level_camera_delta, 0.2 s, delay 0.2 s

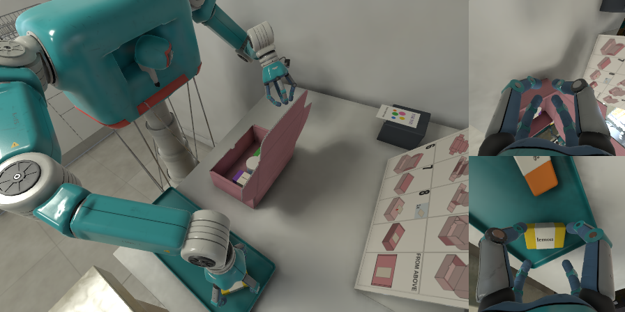R -63 555 111, 8 99 -6, 88 -10 -46, 81, tips 0 -48 123, 47 0 123, 0 47 123, -47 0 123. L 119 471 629, 33 81 -49, 94 -26 19, 26, tips 0 20 123, 20 0 123, 0 -20 123, -20 0 123. Base. Camera 605, -8 76 64, 99 11 0

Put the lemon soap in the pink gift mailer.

R497524504501500501499t500500500i500500500m500499500r500500500 L500500500t500500500i500500500m500500500r500500500
